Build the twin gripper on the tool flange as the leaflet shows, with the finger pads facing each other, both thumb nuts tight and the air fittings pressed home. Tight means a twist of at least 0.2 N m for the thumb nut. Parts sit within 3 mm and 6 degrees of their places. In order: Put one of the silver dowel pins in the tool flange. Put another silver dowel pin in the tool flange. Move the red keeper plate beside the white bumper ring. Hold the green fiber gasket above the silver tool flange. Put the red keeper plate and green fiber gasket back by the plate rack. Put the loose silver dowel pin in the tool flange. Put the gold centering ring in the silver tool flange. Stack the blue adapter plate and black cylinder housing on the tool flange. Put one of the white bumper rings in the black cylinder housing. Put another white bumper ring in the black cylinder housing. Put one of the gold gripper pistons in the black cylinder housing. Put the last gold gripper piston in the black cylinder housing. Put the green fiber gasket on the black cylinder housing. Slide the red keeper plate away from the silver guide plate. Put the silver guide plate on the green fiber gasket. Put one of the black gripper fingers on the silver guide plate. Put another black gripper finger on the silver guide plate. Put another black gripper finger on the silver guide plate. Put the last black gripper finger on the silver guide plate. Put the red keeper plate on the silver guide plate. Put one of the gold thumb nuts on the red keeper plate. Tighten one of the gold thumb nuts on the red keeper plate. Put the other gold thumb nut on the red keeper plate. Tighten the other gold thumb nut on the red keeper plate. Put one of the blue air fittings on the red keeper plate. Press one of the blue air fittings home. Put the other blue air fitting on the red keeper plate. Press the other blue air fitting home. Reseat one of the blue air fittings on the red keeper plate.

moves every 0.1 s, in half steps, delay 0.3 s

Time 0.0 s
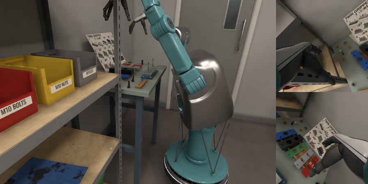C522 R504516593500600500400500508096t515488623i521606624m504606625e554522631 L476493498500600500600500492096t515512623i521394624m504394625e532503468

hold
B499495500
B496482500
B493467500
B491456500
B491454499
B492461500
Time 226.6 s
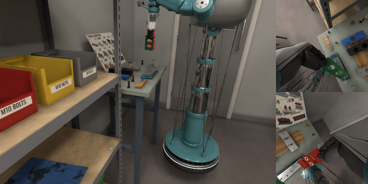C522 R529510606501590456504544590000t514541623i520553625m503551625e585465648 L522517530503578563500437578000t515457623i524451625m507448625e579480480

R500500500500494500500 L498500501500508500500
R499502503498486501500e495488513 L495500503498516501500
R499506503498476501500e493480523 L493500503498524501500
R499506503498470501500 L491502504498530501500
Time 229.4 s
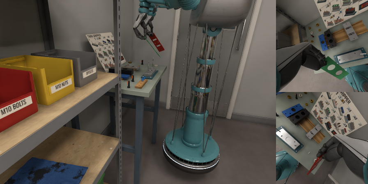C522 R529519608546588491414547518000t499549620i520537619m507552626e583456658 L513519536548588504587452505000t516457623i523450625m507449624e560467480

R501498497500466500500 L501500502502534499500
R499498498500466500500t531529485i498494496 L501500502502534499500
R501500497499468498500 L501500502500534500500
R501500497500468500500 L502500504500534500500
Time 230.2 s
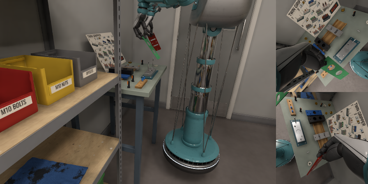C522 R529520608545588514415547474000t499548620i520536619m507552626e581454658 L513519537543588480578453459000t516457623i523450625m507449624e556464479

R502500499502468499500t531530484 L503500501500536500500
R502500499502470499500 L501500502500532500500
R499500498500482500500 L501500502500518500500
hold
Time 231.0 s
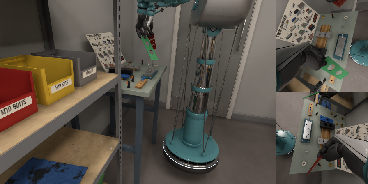C522 R529520608536588530432547444000t499548620i519536618m507551626e579452657 L513519537530589465555454431000t516457623i523450625m507450624e554461479

R502500499502486499500 L500498500500514500500
R502500499502474499500 L503498501500528500500
R501498497500468500500 L503500501500534500500
R502498499500468500500 L503500501500536500500
R504500498500468500500 L503500501500536500500
R504500498500466500500 L503500501500534500500
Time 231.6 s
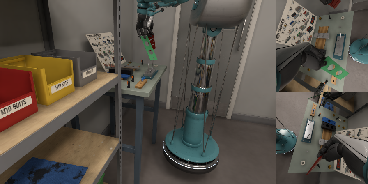C522 R529520608533588534438547438000t499548620i519536618m507551626e578452657 L513519537526589462548454425000t516457623i523450625m507450624e553461479

R501500497502466499500 L503500501500534500500
R499500498504468498500 L503500501500534500500
R499500498504468498500 L501500502500534500500
R500500500505468497500 L501500502500536500500t506473486
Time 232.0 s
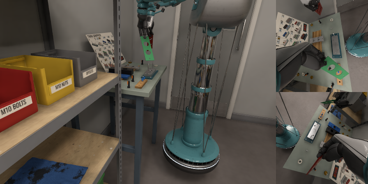C522 R530520608524588540455547424000t499548620i519536618m507551626e578451656 L513519537515589456526454415000t516457623i523450625m507450624e552460480

R497502499508470498500 L503500501500536500500
R493502499510470497500 L503500501500534500500
R491502500512470497500 L498502505498534501500
R491504500514472498500e479488475 L496502511496534502500
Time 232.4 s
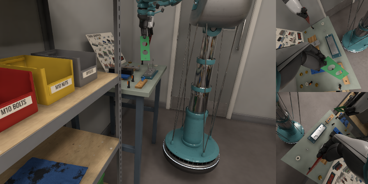C522 R529520608514587548476550417000t499548620i519536618m507551626e576450654 L513519537502589454503454411000t516457623i523450625m507450624e551459481

R491506500517472498500t532530483 L496502515496534502500
R488504499518472500500 L496502515495534503500
R488504499518472500500 L495504518493534503500
R488504499518474500500 L493504521494534505500
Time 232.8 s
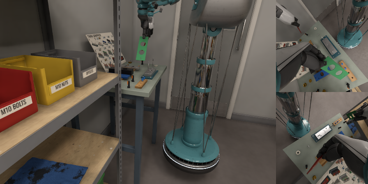C522 R527521608504582557495557418000t499548620i519535618m507551626e572448649 L513520538489588454480453414000t516457623i523450625m507450624e549458483

R487506502520474499500 L492504524494534505500
R488506499521474501500 L490504525493532508500
R488506499519474502500 L490506525492532511500
R489508501519474502500 L491506527493532512500
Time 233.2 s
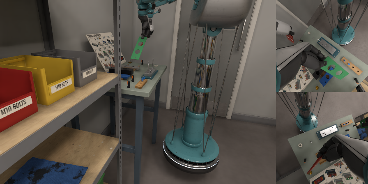C522 R524521609490573568514569429000t499548620i519535618m507551626e567447641 L510520543473585455458448426000t516457623i523450625m507450624e546456490

R487508502520474504500 L489506528494532512500
R487506502518472505500 L489506528494532512500
R487506502518472505500 L489506528495532513500
R489506501518474505500 L487506528496532515500
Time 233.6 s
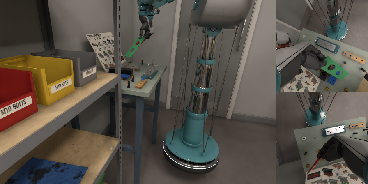C522 R521523609477564574525577441000t499549620i519535618m507551626e566447636 L508521548458581458447441439000t516457623i523450625m507450624e545456495

R490506503519474507500 L489506528497532517500
R488508503517472507500 L488508526499530516500
R488508503514472506500 L490508525499530516500t505473486
R488506503514472506500 L489506523499530516500
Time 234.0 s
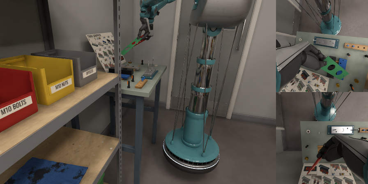C522 R517524610457551575533586461000t499549620i519535618m507551626e565448631 L504523555439573469440432457000t516457623i523450625m507450624e545455501

R491504504514472506500 L491506522502532517500
R491506504512470507500 L490506520503532516500
R491506504511470508500e498494510 L493506517502530514500
R492504506510470506500 L493504517502530514500
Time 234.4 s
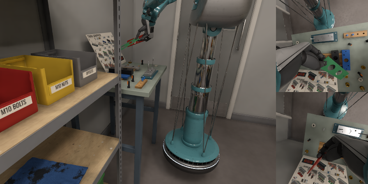C522 R514525610442541570535590476000t499549620i519535618m507551626e565448631 L501524561427566482440425470000t516457623i523450625m507450624e545456502

R494504505509468505500 L491504513505532515500
R495504504506468504500e508502525 L494506510504532513500e497494479
R495502504504470503500e512506534 L495506504503532512500
R496502506501470502500 L495502503504532509500
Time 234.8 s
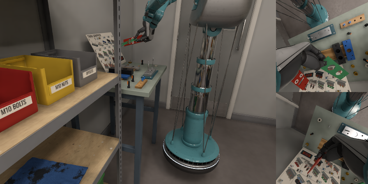C522 R512526611425532558534594492000t499549620i519535618m507551626e565447633 L499525566418557501444419483000t516457623i523450625m507450624e545456500

R498502505501476502500 L496500502503528507500
R499500503500482500500e509500522 L498500501503520505500
R500498500500490500500
R501500502 L500500500500504500500
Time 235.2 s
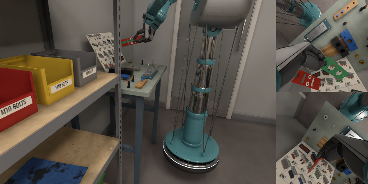C522 R510527611413529540533594503000t499549620i519535618m507551626e567447639 L497525568416549523448415493000t516457623i523450625m507450624e545455495

hold
R500500500
hold
R500502500495502503500 L500504500
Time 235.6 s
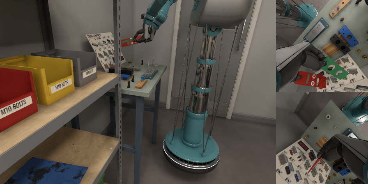C522 R510527612410529532533594506000t499549620i519535618m507551626e568447642 L497525568418547532450414497000t516457623i523450625m507450624e544454493

R500506500488504503500 L500508500499500503500
R503510501480508505500 L500508500497500504500t504474487i496516492
R503512501475510508500 L501508502
R502512499472510507500 L503508501498500501500
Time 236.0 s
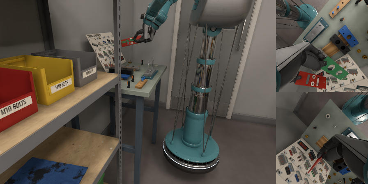C522 R510527611410530533532595503000t499549620i519535618m507551626e568447643 L497526568418547532450414497000t516457623i523450625m507450624e544454494

R502512499472510507500 L503508501496500502500
R502512499472510507500 L500510500
R503514501473510509500 L500514500497500504500
R503514501473510509500 L502516499495500504500
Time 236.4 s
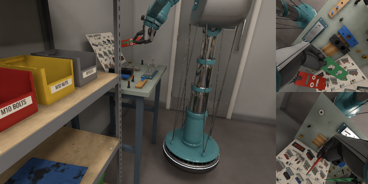C522 R510530611411532533528595483000t499549620i519535618m507551626e571449647 L497528568417546531451413499000t516457623i523450625m507450624e545455495

R503512501472510507500 L503516501495500503500
R503512501472512507500i499495497 L501516502495500503500
R502514499472512507500 L500516500495500504500
R502514499472510507500 L500516500497502504500
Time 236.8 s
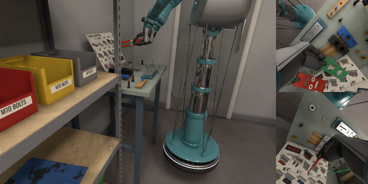C522 R511533612413535534520589459000t499549620i519535618m507551626e577453653 L497531569416545530453412502000t516457623i523450625m507450624e546457497

R502512499471510509500 L500516500497502504500
R503512501473510509500 L503516501495500503500
R503514501472510507500 L503516501495500503500
R503514501472510507500 L501516502495500504500
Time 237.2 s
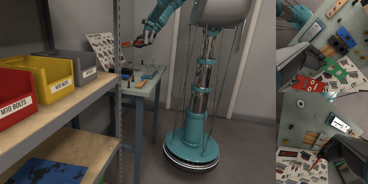C522 R511536611414538534512580442000t499549620i519535618m507551626e580456655 L497534569415544529455411505000t516457623i523450625m507450624e547458499

R502514499473510509500 L501516502495500504500
R502514499473510509500 L501514502
R502512499473510509500 L502514499496500502500
R502512499473510509500 L502512499
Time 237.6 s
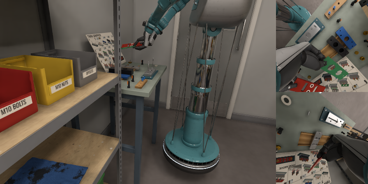C522 R512540611414540532502565424000t499549620i519535618m507551626e589462658 L497538569414543527458410509000t516457623i523450625m507450624e549461503

R503514501472510507500 L502510499497500504500
R503514501472510507500 L501508502
R503512501473510509500 L501508502498500501500
R504510500479510508500 L500508500498500501500
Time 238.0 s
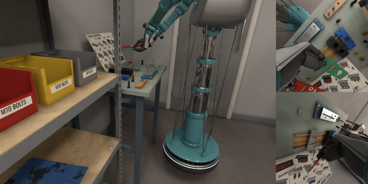C522 R512542611415542531494550414000t499549620i519535618m507551626e595467658 L498541569413542527459409510000t516457623i523450625m507450624e549461505

R503506501485506505500 L500506500496502502500
R500502500 L499504498
hold
L500500500
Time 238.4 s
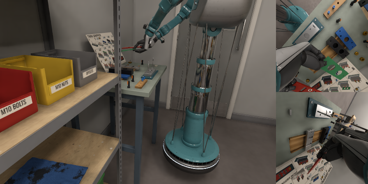C522 R512545611415544529485533407000t499549620i519535618m507550626e604474655 L498542569413541526460409512000t516457623i523450625m507450624e550462506

hold
R502500499
hold
R500502500 L500504500
R500512500e502516499 L500514500e504518498
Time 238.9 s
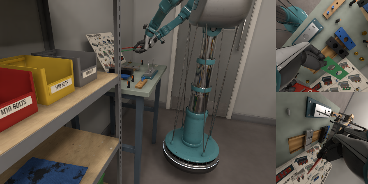C522 R512545611415544529485531406000t499549620i519535618m507550626e605475654 L498543569413541526461409513000t516457623i523450625m507450624e550463507

R500528500e504532498 L502528499e505536496
R500542500e505546496 L502542499e505548497
R500550500e506552488 L500552500e508552503
R500550500e506550490 L500550500e506550504
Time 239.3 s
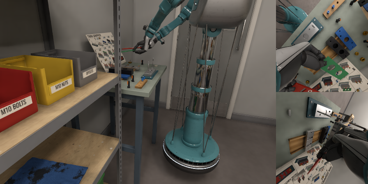C522 R513548611415544529485531406000t499549620i519535618m507550626e606476653 L498545569413541526461409513000t516457623i523450625m507450624e551464507

R500542500e503544496 L500542500e504546498
R500542500e504544498 L500542500e502544499
R500540500e502544499 L500542500e501544497
R502540499e503544501 L500540500e501544497
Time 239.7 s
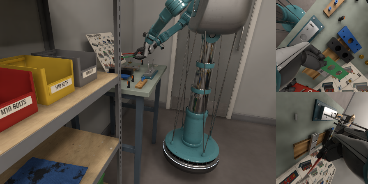C522 R512558611415544529485531406000t499549620i519535618m507550626e607487652 L498556569413541526461409513000t516457623i523450625m507450624e552475507

R500540500e503542501 L500540500e501546497
R500540500e503544501 L500540500e501546497
R500534500e502542504 L500536500e499544494
R500524500e501536511 L500526500e497540490
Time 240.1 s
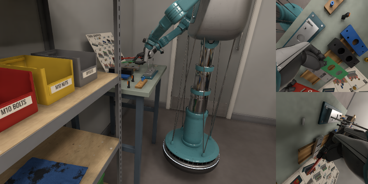C522 R513567611415544529485531406000t499549620i519535618m507550626e607496652 L498565569413541526461409513000t516457623i523450625m507450624e553485507

R500510500
hold
hold
hold
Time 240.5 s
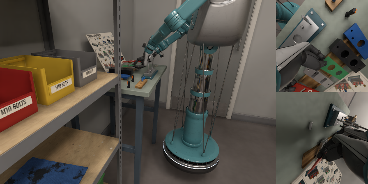C522 R513574611415544529485531406000t499549620i519535618m507550626e607505653 L498572569413542526461409513000t516457623i523450625m507450624e552494505

hold
R500508500 L500504500
R501516502 L500506500
R501518502 L500508500
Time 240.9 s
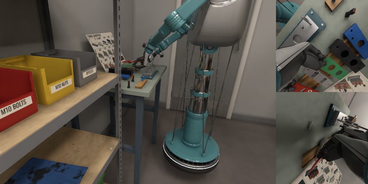C522 R513574611415544529485531406000t499549620i519535618m507550626e607505653 L498571569413541526461409513000t516457623i523450625m507450624e552495505

R501516502 L502508499
R501516502 L502506499
R501516502 L500506500
R500516504 L500506500
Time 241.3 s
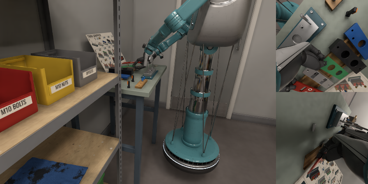C522 R513577612415544529485531406000t499549620i519535618m507550626e607507650 L498573569413541526461409513000t516457623i523450625m507450624e553495506

R501516502 L500506500
R499508498510494497500 L500506500
R498500496521488492500 L500508500
R496496500527486491500 L500508500
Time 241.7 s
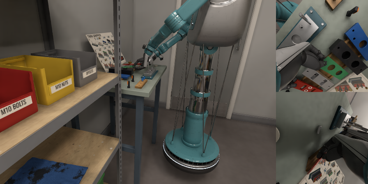C522 R513581612415544528485531406000t499549620i519535618m507550626e608508648 L498574569413541526461409513000t516457623i523450625m507450624e553495507

R496500502529484491500 L500506500t503474487m498517488
R498500501528484489500 L502504499
R497498499527484487500t523526488i499497498m497482488 L501506502
R498500501527486487500t509508498i500499499m499494496 L500506500m499516489
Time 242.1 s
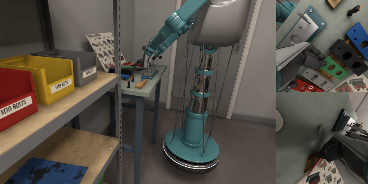C522 R512581612415544528494546411000t499549620i519535618m507550626e601504651 L498575569413541526461409513000t516457623i523450625m507450624e554496507

R496500500526486490500t500499500i500501500m500501500 L500506500
R496500497526484490500t500498500i500501500m500501500 L499506498
R496498497527484487500t500497501i500502500m500501500 L500506500
R496496497527484487500t501497500i500502500m500502499 L500506500
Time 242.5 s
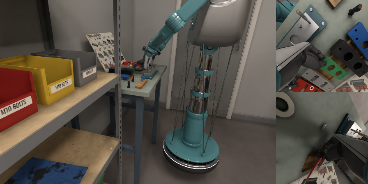C522 R512581612415544527508563423000t499549619i519535618m507551626e589495653 L498577569413541526461409513000t515457623i523450625m505450624e554496508

R496498500528484489500 L498506501
R496498500526486490500t508491502i501511503m500508499 L498504501501500497500
R496498497526486490500t514488504i502517505m499506500 L498502501499500494500t502480491i497512494m499512492
R495498498528484489500t517488505i503521506m499504500 L497502499498500492500t501493498i499504499m500504498
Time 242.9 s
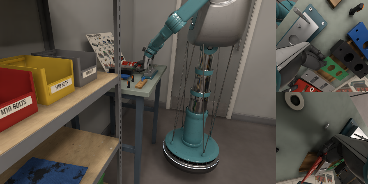C522 R511580612415546526522576439000t498546620i520538619m507553626e579488650 L498578569413541526461409513000t515457623i523450625m505450624e555497509

R496496500528484489500t517491503i504519504 L497502499498500492500t500501500i500499500m499500500
R496496500526486490500t509497501i504511502e486496476 L497502499498500492500t500502500m499499500
R497498499526486490500t503502500i502503501m500498499e496506478 L498502501499500494500t499500500i500501499m499501499
R499498498526486490500i500497500m500499499e497508475 L496504502499500494500t500499500i500501500m500501499
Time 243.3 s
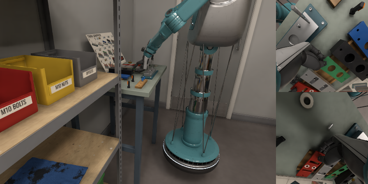C522 R510580611415547525534585459009t512534624i522557624m506559625e572483644 L497579569415545526457411513000t516457623i523448626m507449624e554496510

R496498497524486491500t497502500i499496500m500500499e498508477 L496504502498500492500t500502499i500498499m499498499
R497502499515490490500t497500500m500501500 L498502501498500492500t500506500i500492500m500494500
R497504499504496489500i500498500m500501501e503506492 L497502499498500492500t500508500i500490499m500492500
R496504502497500490500m500501501 L496502500498500492500t500508501i501492500m501494501
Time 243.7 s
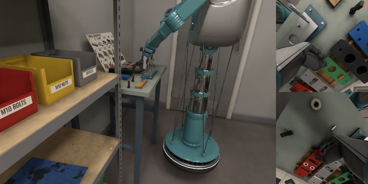C522 R509579611416548525545588483011t517534624i524562626m506559625e570484637 L497580569418550526452414514000t515460623i523447626m505447625e554495512

R497506504496502491500 L496502502498500492500t500503501i501498500m501498501
R496506502497500490500 L498502501499500494500t500500501m501499501
R496506502497500490500m501503500 L497504499499500494500m501498501
Rm501504501
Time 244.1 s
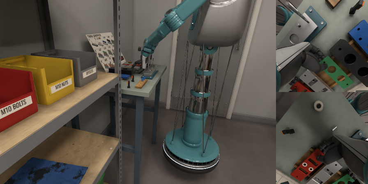C522 R509580611419554524551584485010t515534624i524560626m506559625e570484636 L496580569420555525447416515013t515467624i523438625m506441624e553494514

Rm501505501
Rm500506502 Lm500497501
Lm500496501
R504502500m500507503 L504502498
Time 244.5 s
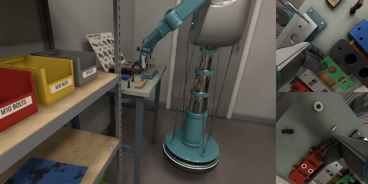C522 R509581611422558523556581483009t515534624i524560626m506557624e570484635 L496580569422558525444419515011t515467624i524440625m507442625e553493516

R530496492m501508503 L529496491m500496502
R555486485 L554486483
R551470486 L551468482m500497501
R533454491m500501500 L532452489m500501500
R515438495m499497499 L515438495m500502499
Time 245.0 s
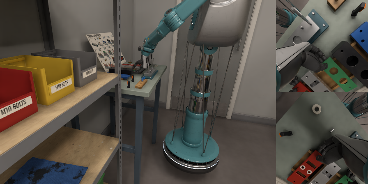C522 R515579610422558523556581483012t515534624i524560626m507563626e570483639 L502579567422558525444419516013t515467624i524440625m506438626e553495509

R505426497m499496499 L503426496
R497420499 L497422499
R496424500m500498499 L496422500
R495436503 L494434501
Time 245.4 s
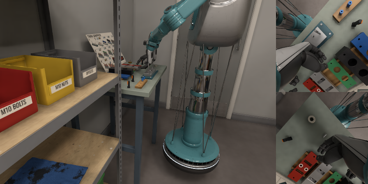C522 R519569608422558523556581483012t515534624i524560626m507563626e569478645 L507568566422558525444418515012t515466624i524440625m506439626e550493500

R495452503 L494450501
R496474502 L496474500
hold
R500500500
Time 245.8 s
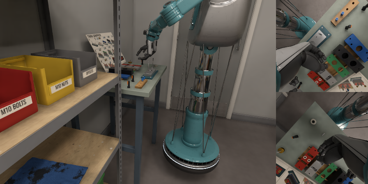C522 R519553609422558523556581483011t515534624i524560626m506560625e567469652 L506553566422558525444418515012t515466624i524440625m506440625e546487495

hold
R502502499
R510506497494504496500 L500498496502492499500
R521512497489508492500 L498494487505484497500
R534520497483514488500 L495492480510476497500
R544524494477518484500 L494492474513468498500
